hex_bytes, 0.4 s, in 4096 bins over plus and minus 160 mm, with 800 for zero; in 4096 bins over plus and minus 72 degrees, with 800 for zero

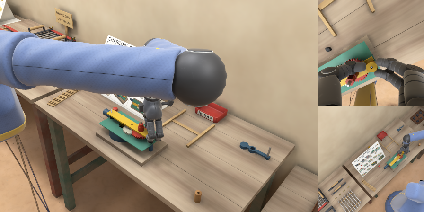R -2 790 962, 0 100 0, 27 0 -96, 20, tips 0 -23 159, 15 20 159, -15 19 160. Base. Camera 889, 2 56 83, 100 -4 0

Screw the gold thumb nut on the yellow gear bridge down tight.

7FF8078058027FCAE8E0D8008027F78007FE7FD8008147FA800800800
